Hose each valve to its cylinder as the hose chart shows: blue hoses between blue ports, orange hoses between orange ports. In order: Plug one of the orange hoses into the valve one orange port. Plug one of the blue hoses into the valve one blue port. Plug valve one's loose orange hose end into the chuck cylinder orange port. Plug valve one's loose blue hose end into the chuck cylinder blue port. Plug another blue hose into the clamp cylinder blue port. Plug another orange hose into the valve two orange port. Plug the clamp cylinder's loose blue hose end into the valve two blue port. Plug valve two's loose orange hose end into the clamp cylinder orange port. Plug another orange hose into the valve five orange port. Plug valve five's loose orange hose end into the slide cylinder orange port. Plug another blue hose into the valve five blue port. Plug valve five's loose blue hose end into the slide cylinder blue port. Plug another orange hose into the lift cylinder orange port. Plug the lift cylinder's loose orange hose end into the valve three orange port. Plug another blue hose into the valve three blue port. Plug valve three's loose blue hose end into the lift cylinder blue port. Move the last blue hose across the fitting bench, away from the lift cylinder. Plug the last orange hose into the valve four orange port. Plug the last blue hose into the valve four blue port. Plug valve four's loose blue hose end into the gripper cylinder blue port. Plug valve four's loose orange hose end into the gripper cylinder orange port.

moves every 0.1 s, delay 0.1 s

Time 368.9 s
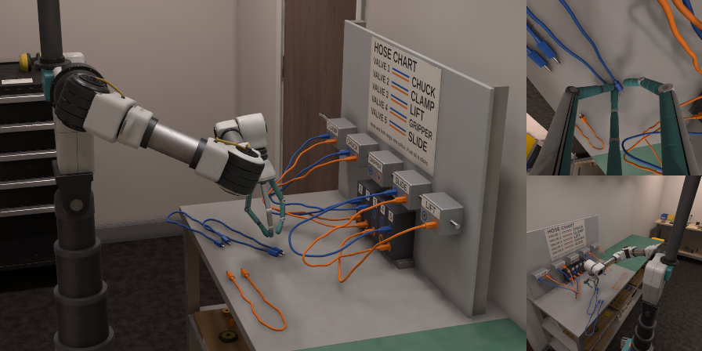C520 R508741799517596479592477469014t500493700i523514700m495504700e488668723

R499503500500500499500
R498508499
R497516497
R496520497
R497521497
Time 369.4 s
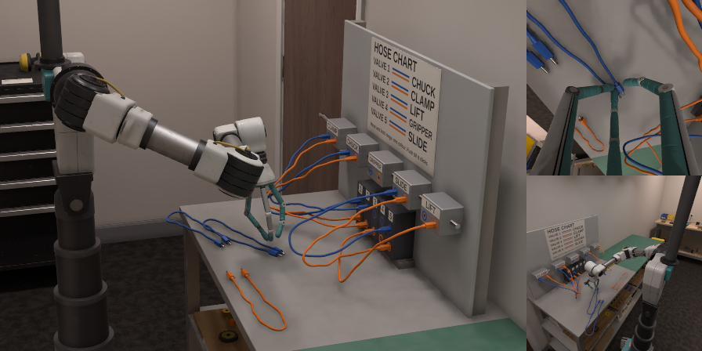C520 R508745798518596479592476469014t500493700i523514700m495504700e488669722

R497518499
R498514500
R498509500
R499505501
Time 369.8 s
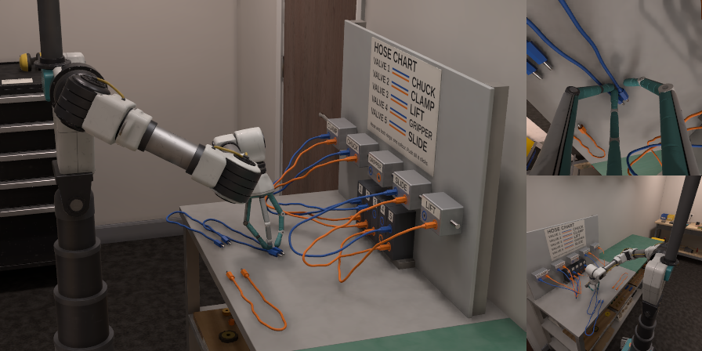C520 R508751797518596479592476469014t500494700i523514700m495504700e486672722

Re501498499
Rt500497501
Rt500495502i500499500
Rt500494502m500499499
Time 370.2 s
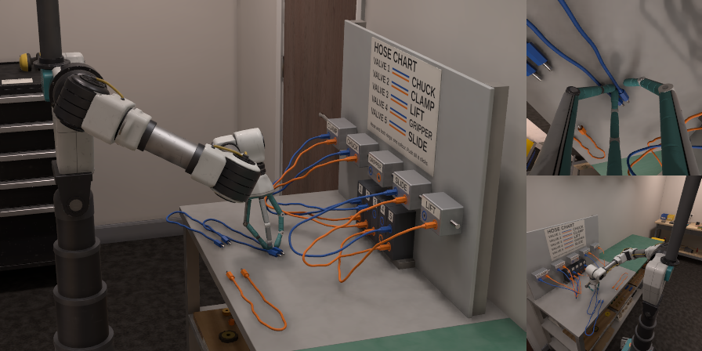C520 R508751798518596479592476469013t500495699i523514700m494505700e486672722

R499502500t500498501i491494500m505496496
Rt500503499i485491495
Rt500507498i485492495
Rt500509497i485492494
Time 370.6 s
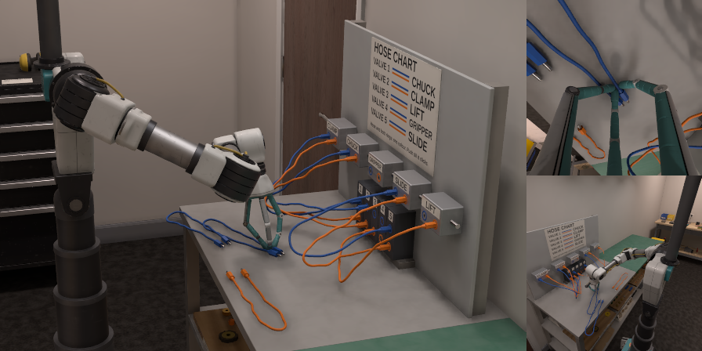C520 R508751798518596479592476469004t500496698i513507697m496504698e487672722

Rt500511496i486492494
Rt500512496i487491495
Rt500513496
Ri487491495
Rt500512495
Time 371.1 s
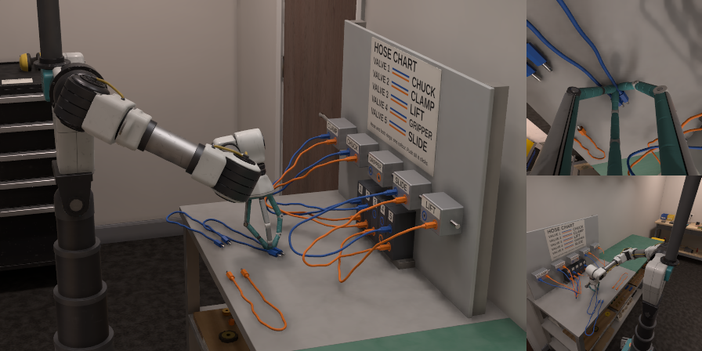C520 R508752798518596479592476469003t500498698i511508697m495506698e487672722

hold
Rt500510495
Rt500503498
Rt500501499
Rt500501500
R498500500t500503500
R499497500t500504499
R500491499499501500500t500506499
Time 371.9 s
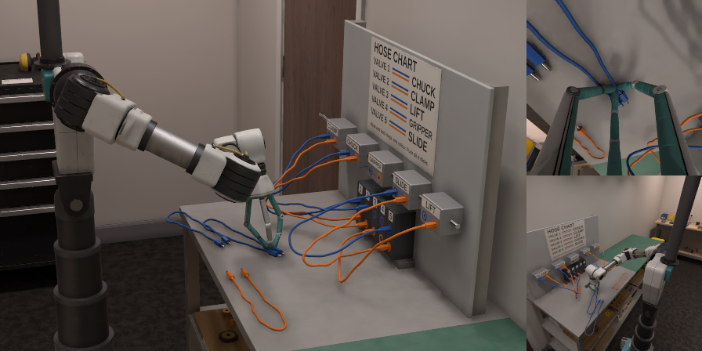C520 R508751798519596479592476469003t500497698i511507697m495504698e487672722

R503481498499502500500t500505498i486491494
R507470496500503500500t500503499
R511460491500504500500t500502499
R515454485500505500500e511468485
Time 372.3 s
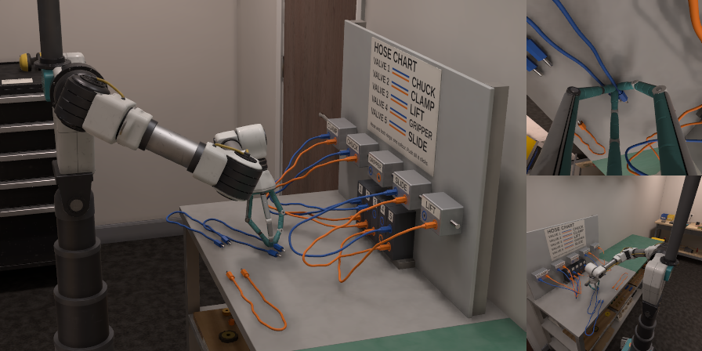C520 R509747797518596479591476468003t500496699i511507697m495504698e487670721

R519449480500506500500e513458482
R523448479e513450480
R528454482500500500500e510454482
R535462487499494500500e507462487
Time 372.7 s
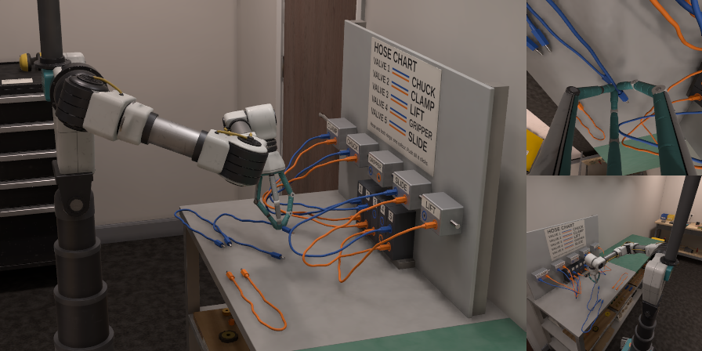C520 R516730791517596478589476462003t500495699i511506697m495503698e491658716

R544473495499487500500e505473495
R550482502499480500500i486492494e503483500
R551491506500475500500e503488504
R548498509500471500500e502491504
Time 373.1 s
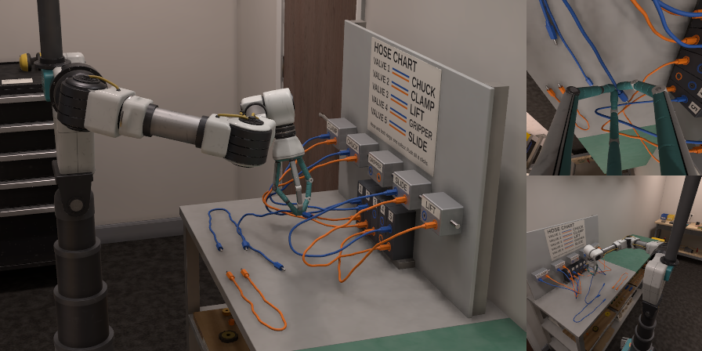C520 R530720788519596480593476474003t500495699i511506697m495503698e493647713

R542503510500469499500e500501502
R537507511501468499500
R533510511501467499500
R531510510501466499500i486492494
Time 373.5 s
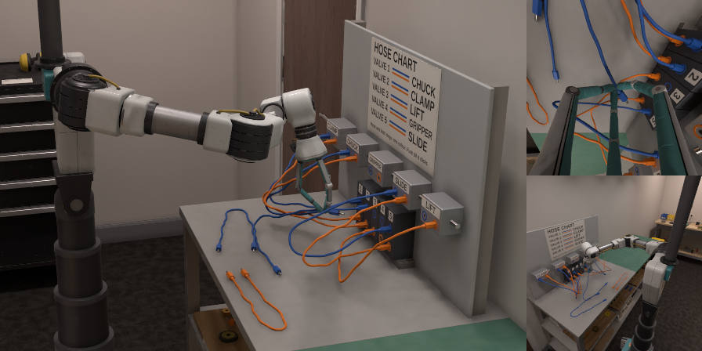C520 R546721791524596487597476508003t500495699i510505697m495503698e494646715

R528510509500466499500
R525509507500466499500
R522508506500467499500
R518507505500470499500
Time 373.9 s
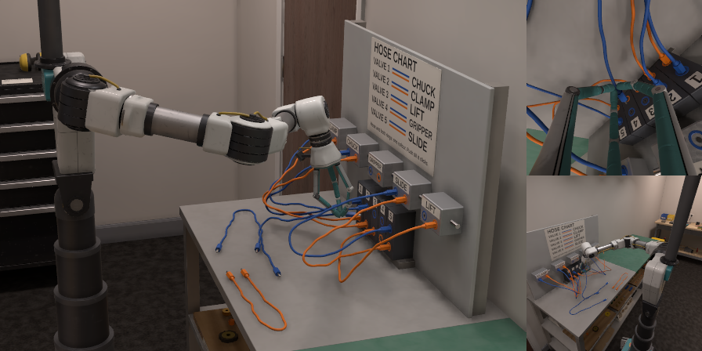C520 R557725795528596498586476545003t500495699i510505697m494502698e494647715

R513505504500476500500i486492494
R509503503500482500500
hold
R501500501501495499500
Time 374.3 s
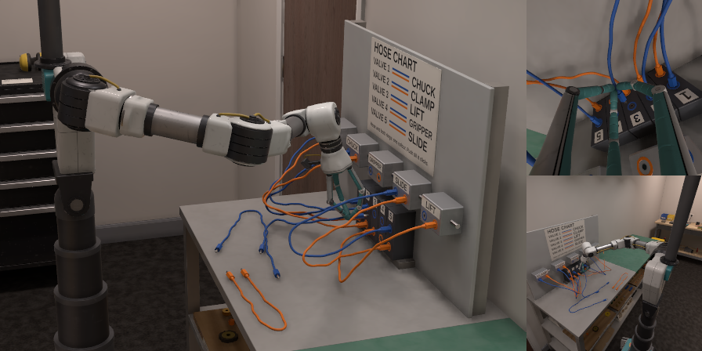C520 R563727797527596507568476569003t500495699i510505697m494502698e494647715

hold
hold
hold
hold
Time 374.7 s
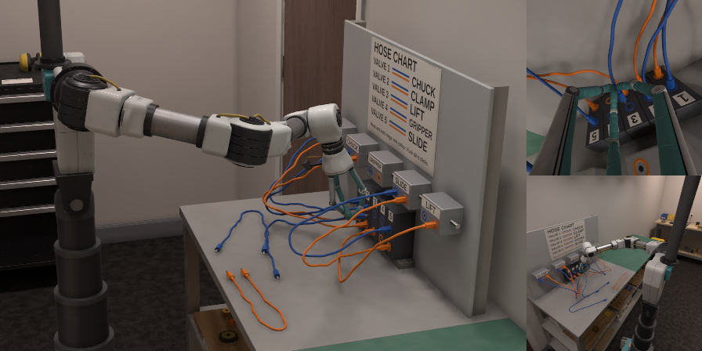C520 R563727797527596509565475572003t500495699i510505697m494502698e493648714

R502498502
R504497504499500500500e502497509
R507496506e503494512
R507496506e502496511
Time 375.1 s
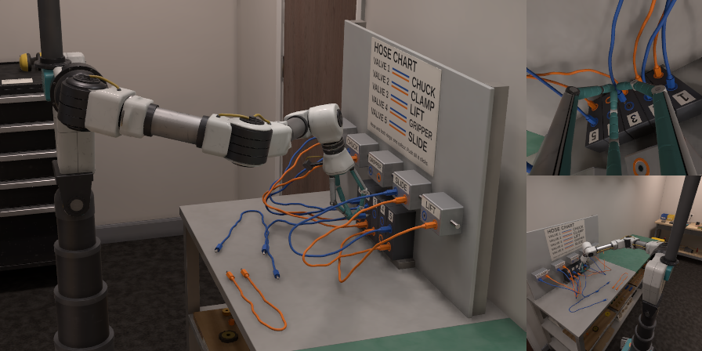C520 R564727797527596509565475572003t500495699i510505697m494502698e494647715

R505497504
hold
hold
hold
